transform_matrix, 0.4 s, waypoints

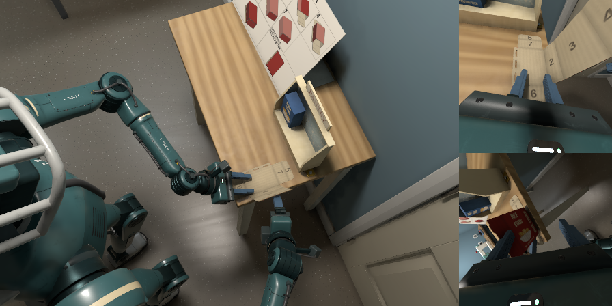R 481 -238 877, 40 52 -76, -46 -60 -65, 92. L 487 -110 817, 74 -38 -56, -47 -88 -1, 34. Base. Camera 254 -328 1935, 21 28 -94, 81 -59 0
right matrix: 0.789 -0.464 0.402 0.481 -0.614 -0.597 0.516 -0.238 0.001 -0.654 -0.756 0.877; gripper: 0.092
left matrix: 0.487 -0.468 0.737 0.487 -0.267 -0.884 -0.385 -0.110 0.832 -0.009 -0.555 0.817; gripper: 0.034
base: 0.000 0.000 0.000

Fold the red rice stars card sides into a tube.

right matrix: 0.884 -0.396 0.249 0.503 -0.468 -0.747 0.472 -0.186 -0.001 -0.533 -0.846 0.893
left matrix: 0.499 -0.466 0.731 0.487 -0.275 -0.885 -0.376 -0.108 0.822 -0.014 -0.570 0.810
